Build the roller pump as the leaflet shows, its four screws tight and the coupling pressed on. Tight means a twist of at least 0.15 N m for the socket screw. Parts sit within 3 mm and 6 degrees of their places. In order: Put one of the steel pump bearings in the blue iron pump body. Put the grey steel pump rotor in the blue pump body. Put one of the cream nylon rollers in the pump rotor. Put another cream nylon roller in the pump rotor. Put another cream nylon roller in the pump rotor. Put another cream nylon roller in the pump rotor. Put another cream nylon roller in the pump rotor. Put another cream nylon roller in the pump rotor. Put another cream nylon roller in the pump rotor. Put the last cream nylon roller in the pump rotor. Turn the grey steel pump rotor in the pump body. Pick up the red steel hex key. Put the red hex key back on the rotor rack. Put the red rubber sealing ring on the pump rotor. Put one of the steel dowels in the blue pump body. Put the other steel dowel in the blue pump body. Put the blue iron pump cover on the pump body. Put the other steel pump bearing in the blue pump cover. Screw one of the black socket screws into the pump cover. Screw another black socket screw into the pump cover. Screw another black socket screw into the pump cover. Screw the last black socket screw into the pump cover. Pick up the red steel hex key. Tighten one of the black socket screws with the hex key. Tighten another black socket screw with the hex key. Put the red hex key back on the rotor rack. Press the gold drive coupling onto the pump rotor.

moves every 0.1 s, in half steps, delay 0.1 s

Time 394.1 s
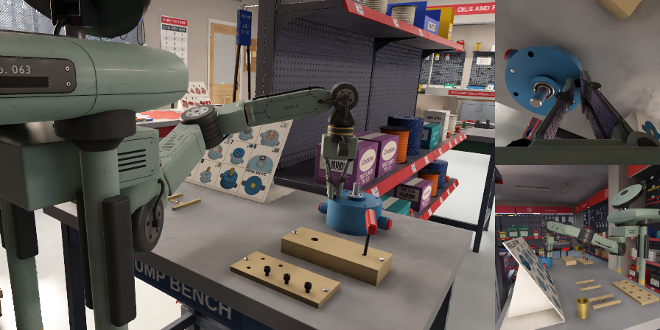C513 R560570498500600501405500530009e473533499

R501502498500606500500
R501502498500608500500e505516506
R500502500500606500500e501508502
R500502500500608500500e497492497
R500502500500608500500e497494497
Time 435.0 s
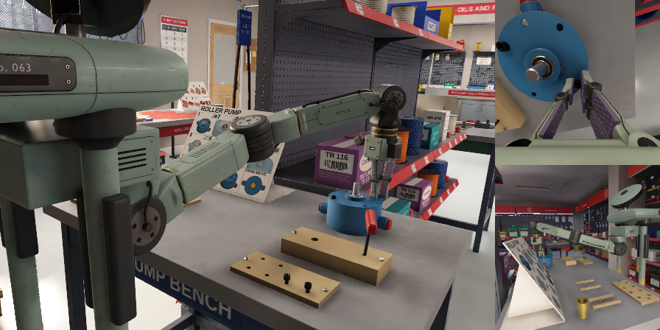C513 R590570501501600500591499542010e504535483

R498502499499604502500
R500502500499604502500
R500500500500606500500e502502501
R500500500500604500500
R500500500502604501500
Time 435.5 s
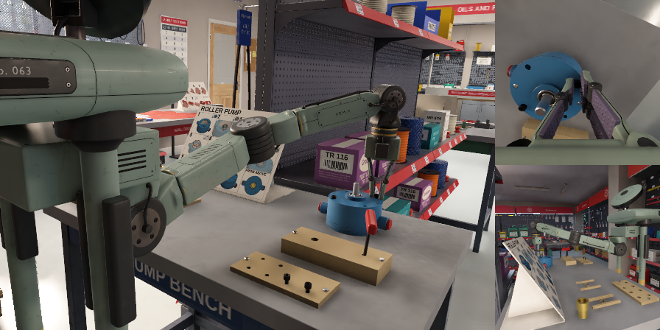C513 R590570501500600500586500449010e505536482

R500500500502592501500e500500500
R500500500500580500500
R500500500500562500500
R500500500500544500500
R500500500500522500500
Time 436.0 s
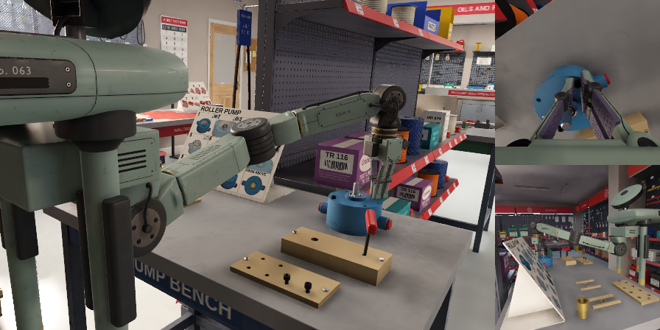C513 R590571501500600500537500407010e505536482

R500500500500508500500
hold
hold
R500500500500500500508
hold
R498500499500500500514
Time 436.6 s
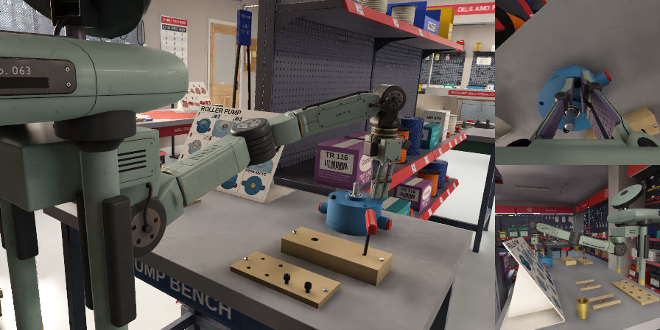C513 R590571501500600500533500406011e505536482

R498500499500500500504
hold
R502500501
R502500501500500500503
hold
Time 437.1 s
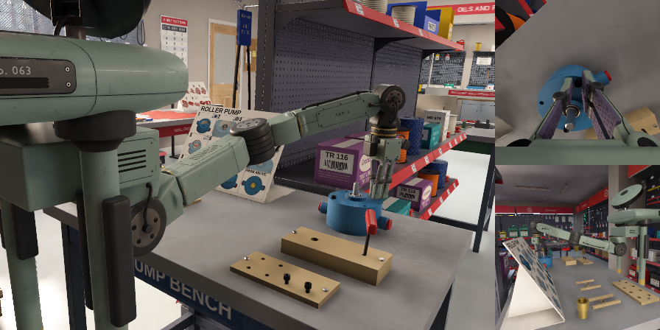C513 R590570501500600500533500406015e505536482

hold
hold
hold
hold
R500500500500484500500
R498500499500466500500
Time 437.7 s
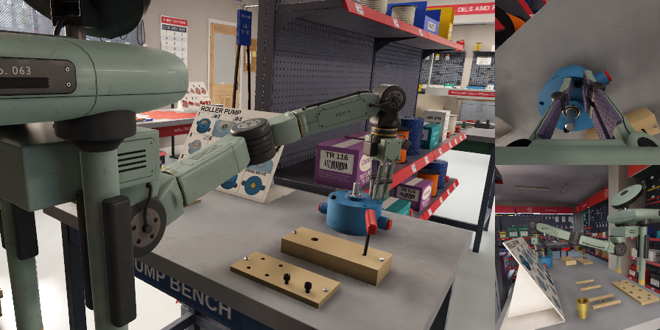C513 R590570501500600500538500407018e505536482

R498500499500448500500e498492499
R500500500500430500500
R500498500500414500500
R500498500500400500500
R498500499500396500500e498494501
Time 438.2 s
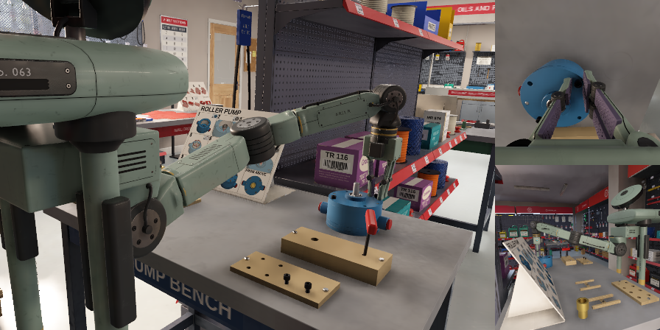C513 R590570501500600500588500452018e505536482

R499500498500398500500
R500500500500396500500
R501500498498394499500e501496498
R501500498498396499500
R500498500500394500500
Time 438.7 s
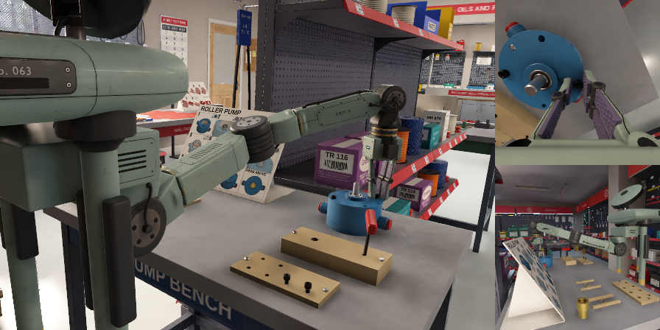C513 R590570501500600500590500544018e505535482

R502500499500394500500e501496498
R502502499500394500500
R500500500500394500500
R500500500500396500500e499494498
R502498501500396500500
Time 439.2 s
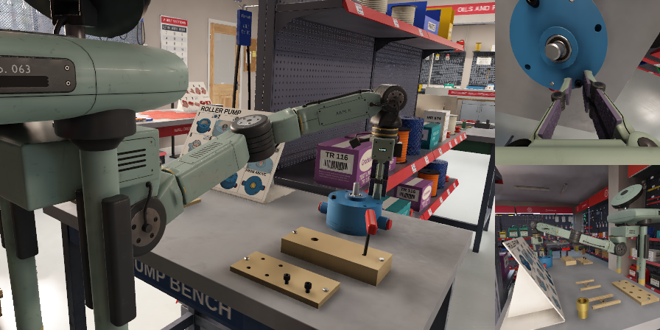C513 R590570501500600500514500599018e505534482

R502498501500398500500
R502500501499396498500
R502500501501396498500e496494499
R500500500500396500500
R501498498500396500500
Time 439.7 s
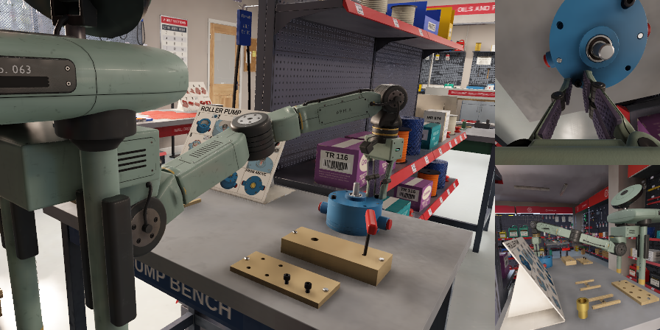C513 R590570501500600501428500569018e505533481

R500500500498394499500e499494498
R499500502498394499500
R499500502500396500500
R500500500500396500500e498494499
R500502500500394500500
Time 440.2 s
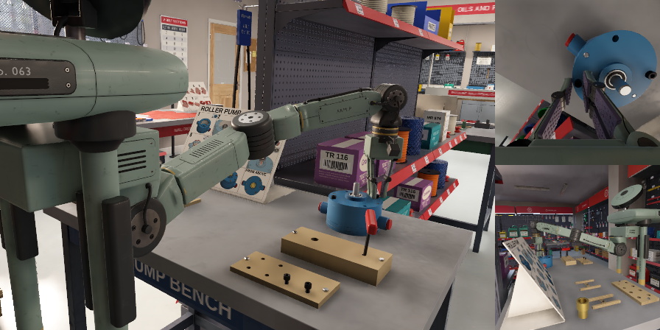C513 R590570501500600500402500479018e505532480

R500500500500396500500
R499500502500396500500e498494499
R499500502500398500500
R498498499500408500500
R500500500500420500500e496494499
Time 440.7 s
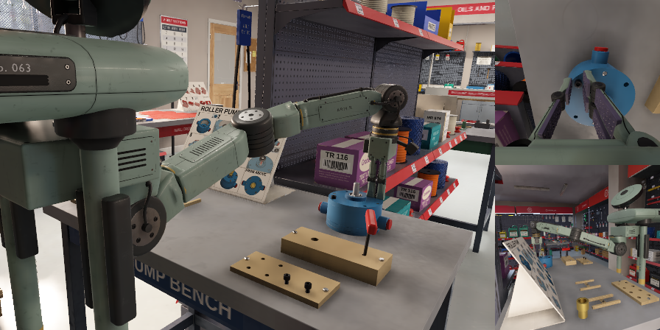C513 R590570501500600500458500409018e505531480

R500500500501438498500
R500498500500456500500
R499498502500478500500
R500500500500492500500
hold
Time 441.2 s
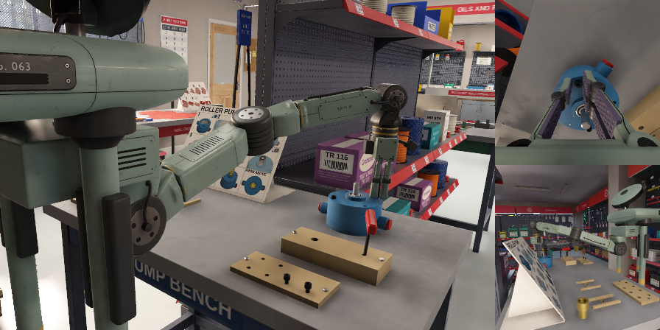C513 R590570501500600501491501400018e504530480

R500500500
R499500502500500500482
hold
R500500500
hold
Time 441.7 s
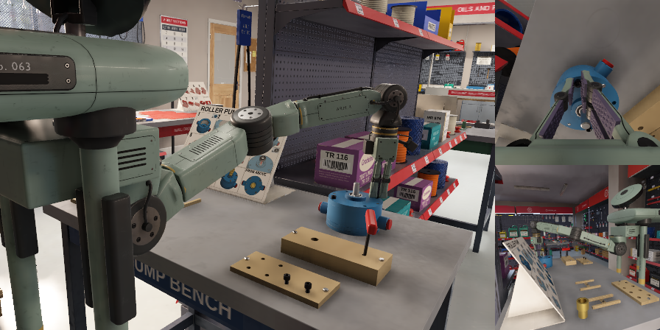C513 R590570501500600500491500400011e504530480

hold
hold
hold
hold
R500500500500516500500
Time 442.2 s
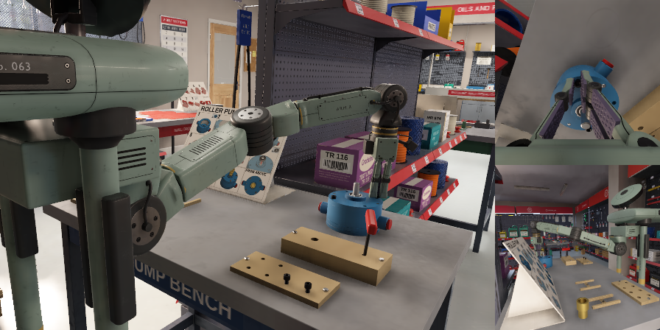C513 R590570501500600500491500400010e504530480

R500500500500534500500
R500500500500554500500
R500500500500570500500e501500496
R500500500500588500500
R501500498500598500500
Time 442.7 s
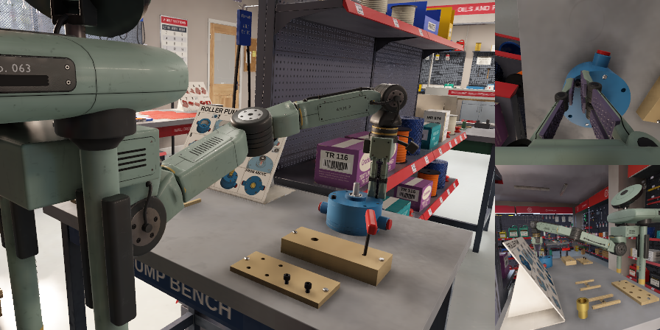C513 R590570501500600500441500419010e504530480

R501500498500604500500
R501500498500606500500e500502500
R501500498500602500500
R501500498502606501500
R500500500500604500500e499502502
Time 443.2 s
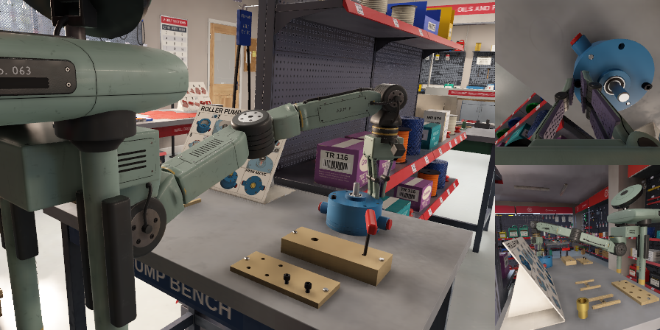C513 R590570501500600501400500502010e505532481

R498500499500604500500
R498500499500604500500
R498500499500604500500
R498500499500604500500e500500500
R498500499500604500500
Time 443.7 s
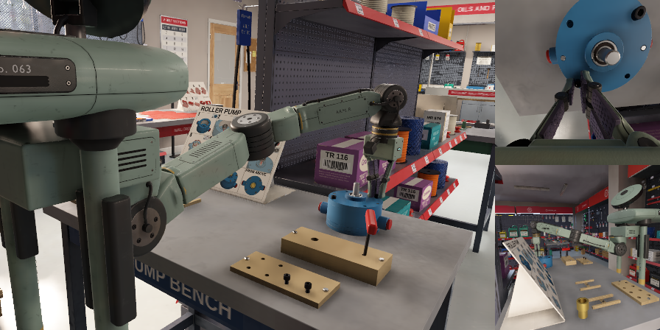C513 R590570501501600500444500583010e505533481

R498500499502604501500
R498500499502602501500
R498500499500604500500e499500502
R498500499499604502500
R498500499499604502500
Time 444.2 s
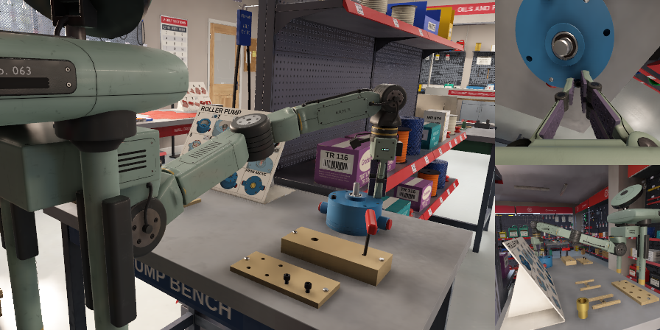C513 R590570501501600500536500593010e505534482

R498500499500604500500e499502502
R498500501500606500500
R498500501500606500500
R498500501500606500500e499502502
R499500502500602500500
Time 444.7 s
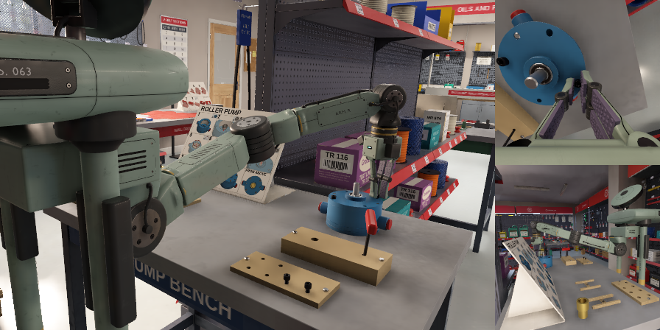C513 R590570501501600500597499523010e505535482

R499500502502604501500
R499500502502604501500e499500502
R499500502500604500500
R499500502500602500500
R500500500500594500500
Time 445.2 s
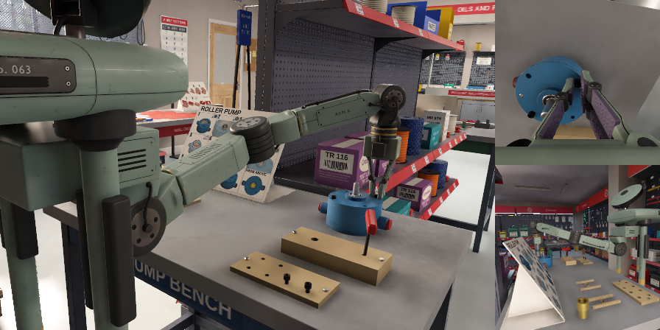C513 R590570501501600500575500434010e505536482

R500500500502580501500e501496496
R500500500502562501500
R500500500500544500500
R500500500499524502500
hold
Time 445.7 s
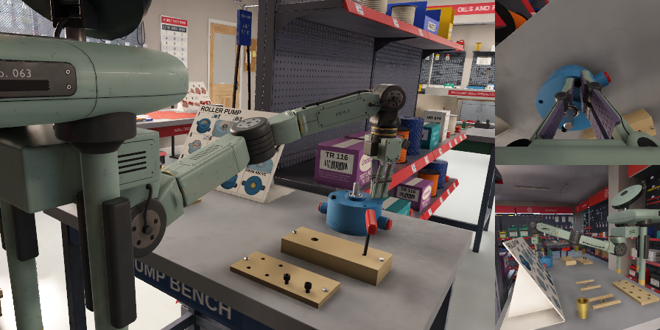C513 R590570501500600500534500406010e505536482

hold
hold
R498500499500500500509
hold
R498500499500500500514
R500500500500500500504
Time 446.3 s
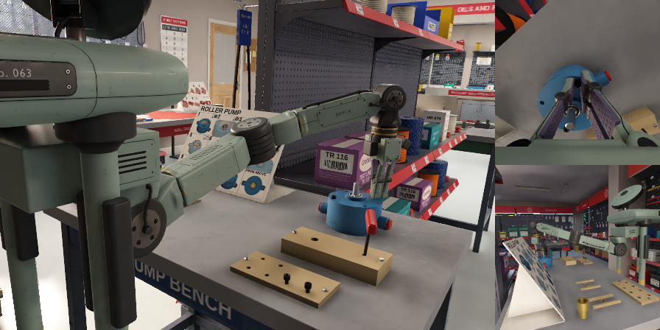C513 R590570501500600500533500406012e505536482

R500502500500500500503
hold
hold
hold
hold
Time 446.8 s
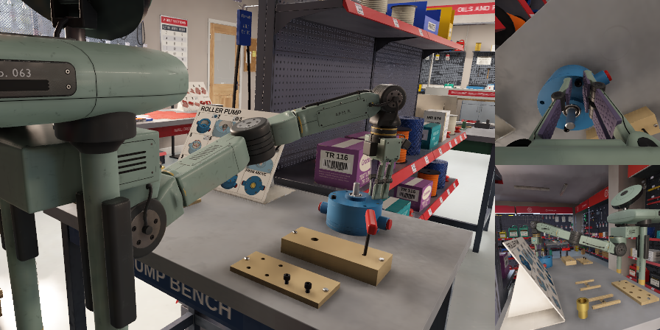C513 R589570501500600500533500406018e505536482

hold
R500500500500484500500
R500500500500466500500
R500500500500446500500
R500500500500430500500e500494500
R501500498500414500500
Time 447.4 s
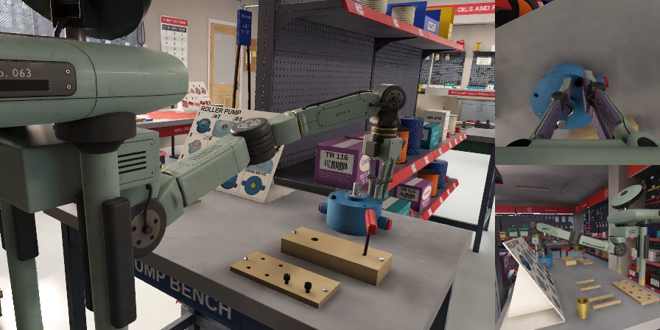C513 R590570501500600500565500424018e505536482

R500500500500400500500
R500500500498396499500e498496501
R500500500500398500500
R501498498500394500500
R501500498500396500500
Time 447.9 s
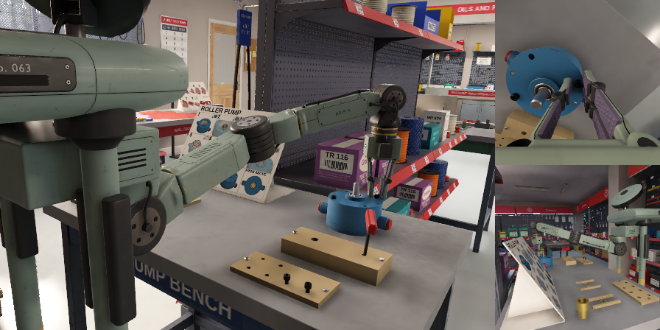C513 R590570501500600500600500507018e505535482

R500500500500394500500e498494499
R500500500500396500500
R501500498500396500500
R501502498500394500500e499496498
R500500500500394500500
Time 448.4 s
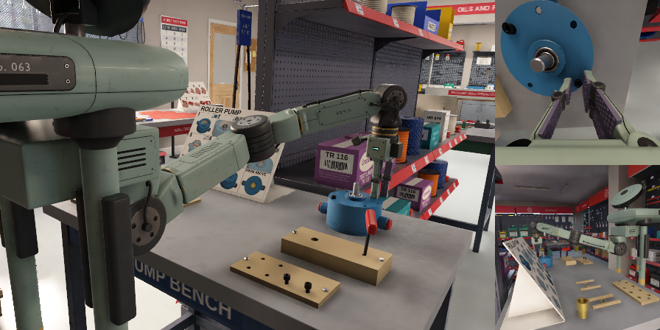C513 R590570501500600500550500586018e505534482

R499498502501398498500
R502500501499396498500e499496498
R502502501498396499500
R502500499500394500500
R502498501500396500500e500494500
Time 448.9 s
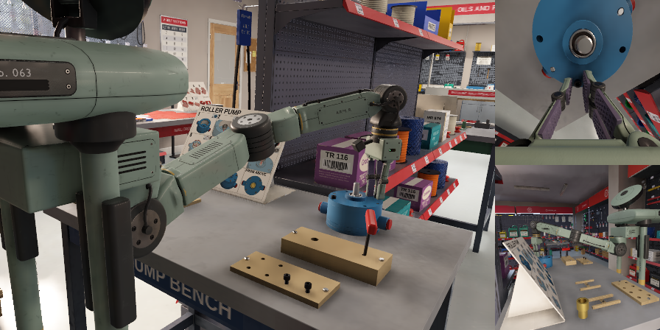C513 R590570501500600500458500591018e505534481

R500500500500396500500
R499500502500396500500
R500502500500396500500e499496496
R502500501500396500500
R500498500500396500500
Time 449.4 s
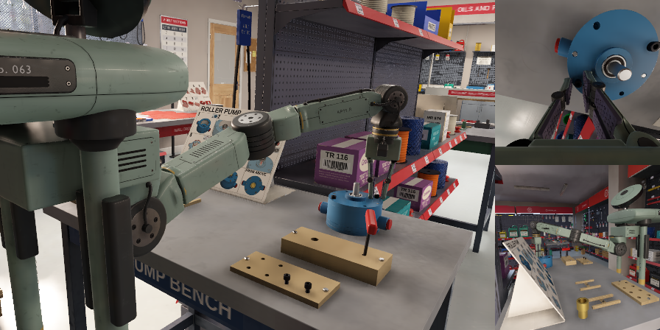C513 R590570502500600501402500518018e505532480

R500500500498396499500e498494501
R499500502501394498500
R499500502501396498500
R500500500500398500500e499496498
R500500500498398499500
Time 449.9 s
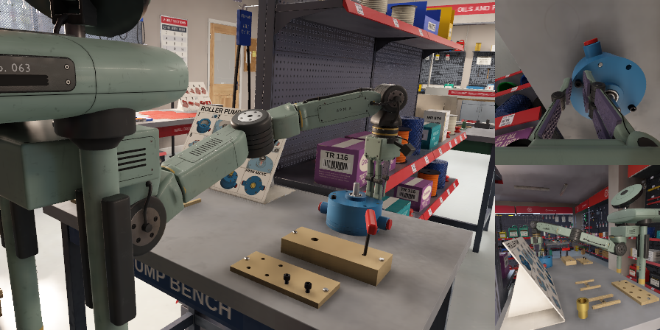C513 R590570501500600501429500430018e505531481

R500498500500406500500
R498500499500418500500e499494496
R500500500500438500500
R500500500500458500500
R500500500500478500500
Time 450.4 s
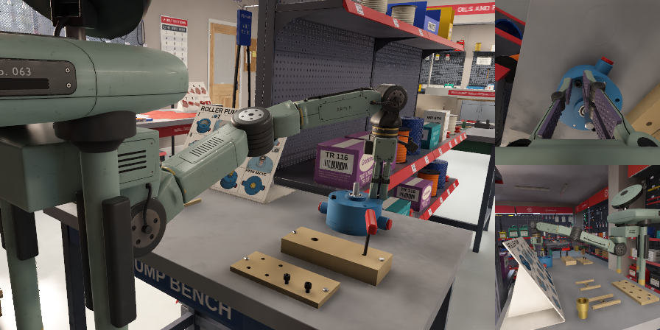C513 R590570501500600500488500401018e505530480

R500502500500492500500
R500500500
hold
R500500500500502500482
hold
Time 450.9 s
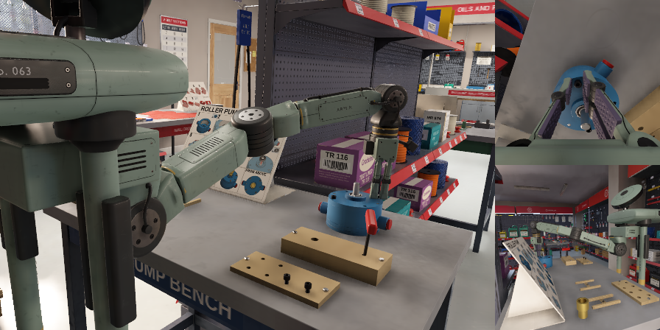C513 R590570501500600500491500400016e505530480

R500500500500500500500
hold
hold
hold
hold
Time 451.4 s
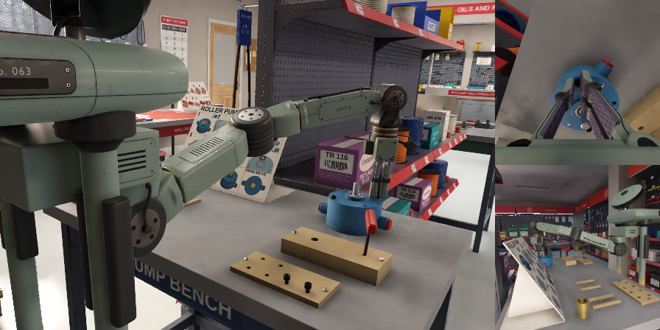C513 R590570501500600500491500400009e505530480

hold
R500500500500516500500
R500500500500532500500
R500500500500554500500
R500500500500572500500e499500502
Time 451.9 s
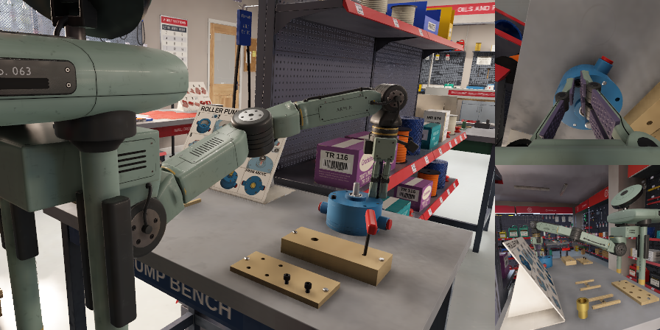C513 R590570501500600500469500405009e505531480

R502502501500586500500
R502502501500598500500
R502502501500602500500e499504502
R502502499500604500500
R501502498500602500500
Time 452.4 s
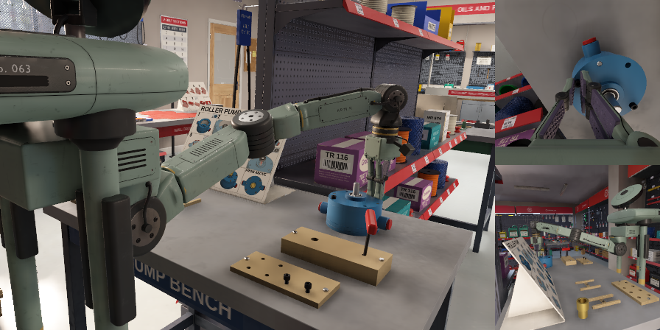C513 R590570501500600500407500463009e505532480

R501502498500606500500e499504502
R500502500500604500500
R502502499500604500500
R501502498500602500500e500502500
R500502500500604500500
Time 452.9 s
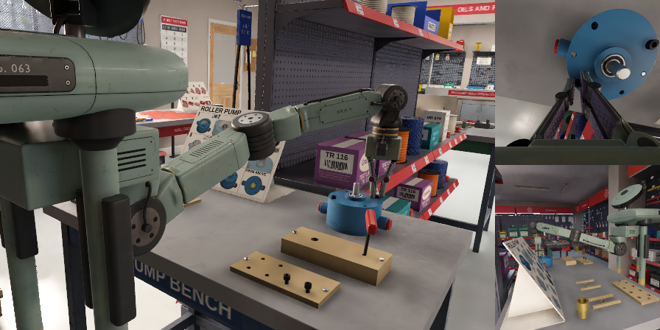C513 R590570501500600500417500556009e505533481

R500502500500604500500
R500502500500604500500e499502504
R500502500500606500500
R500502500500604500500
R500502500500604500500
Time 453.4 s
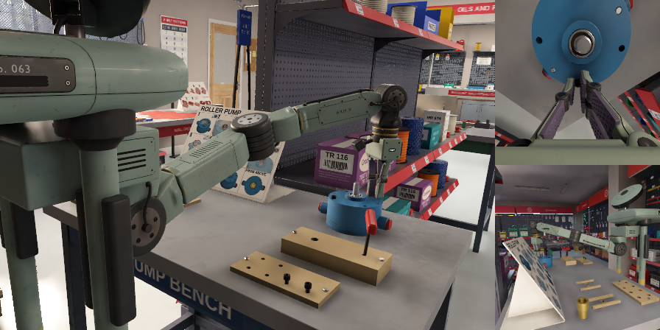C513 R590570501500600500499500600009e505534482

R502502501500602500500e500500500
R502502501500604500500
R501502502500604500500
R499502502500604500500
R500502500500606500500e498500499
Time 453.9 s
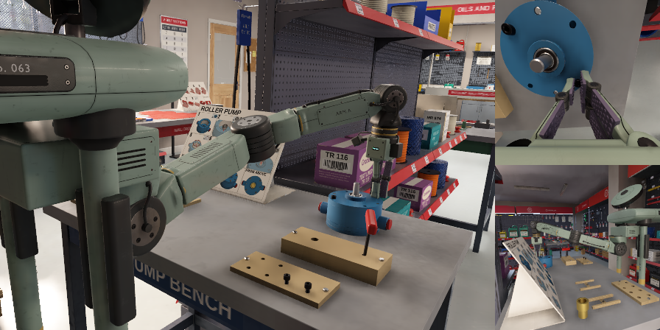C513 R590570501500600500581500558009e505535482

R502502501500604500500
R502502501500604500500
R502502501500604500500
R501502502500604500500e499498502
R501502502500604500500
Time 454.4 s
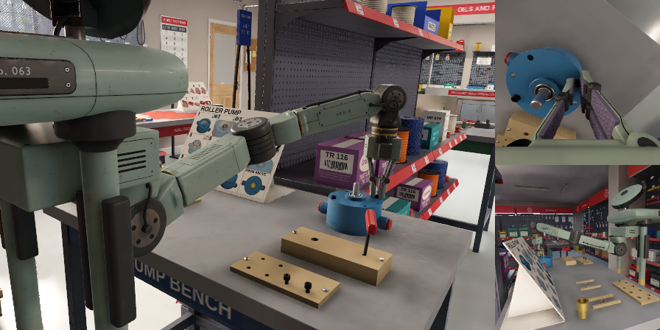C513 R590570501500600500594500466009e505535482

R501502502500602500500
R501502502500594500500
R501500502500580500500e501498498
R501502502500562500500
R502502501500542500500
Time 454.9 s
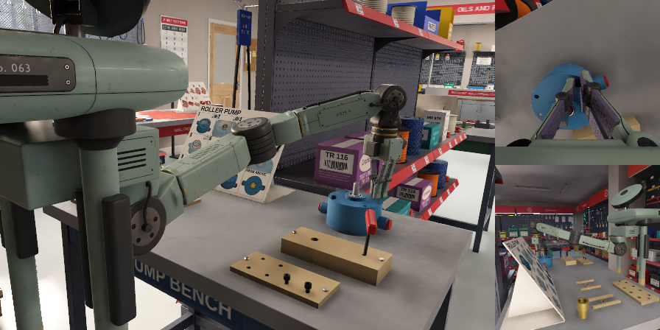C513 R590570501500600500542500409009e506536482

R502502501500522500500
hold
hold
R499502502500498500514
hold
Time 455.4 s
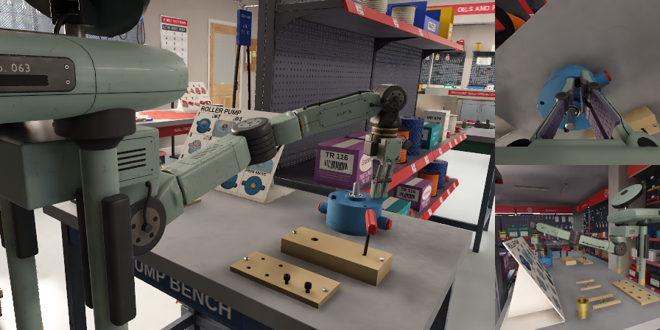C513 R590570501500600500533500406011e506536482

R500502500500500500504
hold
hold
R500498500
hold
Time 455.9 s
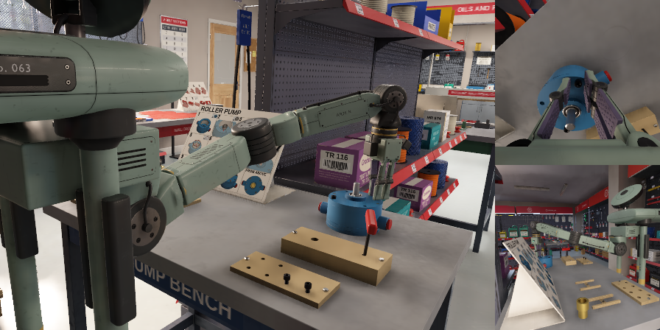C513 R590570501500600500533500406023e506536482

hold
hold
hold
R500500500500500500504
hold
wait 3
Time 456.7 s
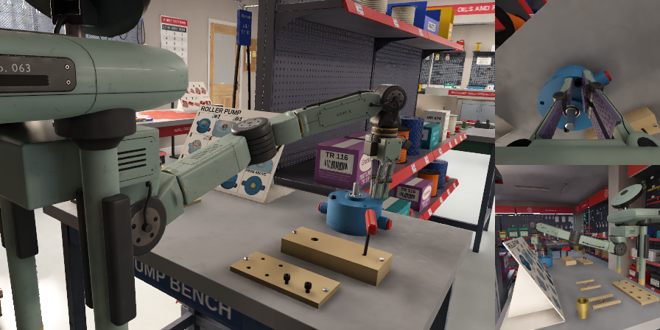C513 R590570501500600500533500406018e506536482

hold
hold
R500500500500486500500
R500500500500468500500
R500500500500450500500
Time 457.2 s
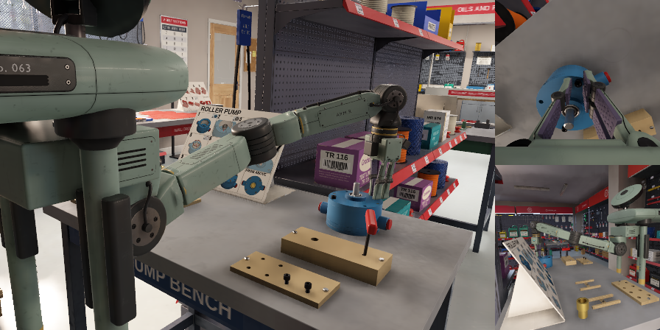C513 R590570501500600500543500410018e506536482

R500500500500434500500e496496501
R500500500500418500500
R500500500500408500500
R499502498500404500500e496496499
R499500498500402500500
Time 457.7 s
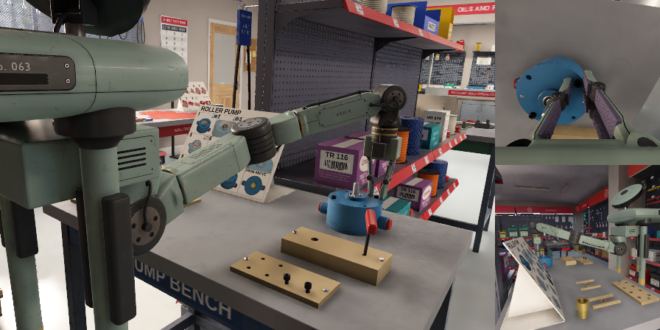C513 R590571501500600500593500464019e505535482

R500498500500400500500
R500500500500402500500
R500502500500404500500e498496501
R500500500500404500500
R501498498500400500500
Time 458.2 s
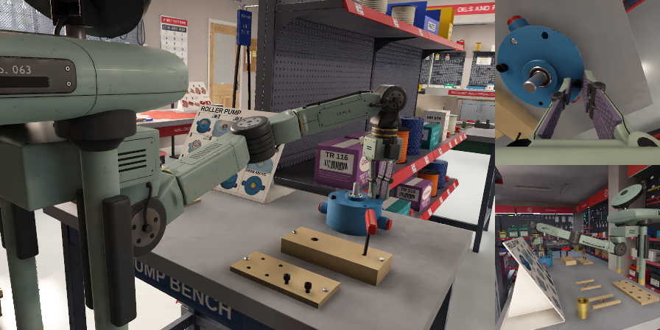C513 R590570501500600500586500551018e505535482

R501500498500402500500e498494499
R500500500500412500500
R499498502500426500500
R500502500500442500500
R502502501500460500500
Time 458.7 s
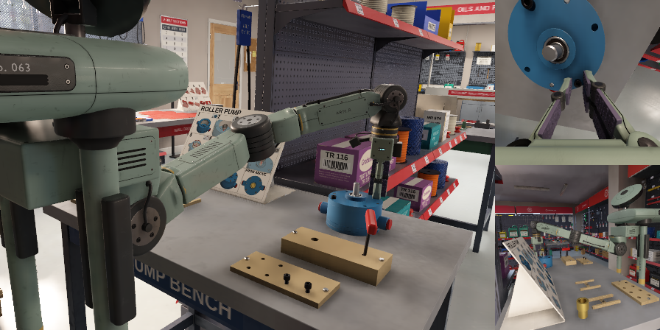C513 R590570501500600500529500596019e505534482

R500500500500478500500
hold
hold
hold
R500500500500500500482
hold
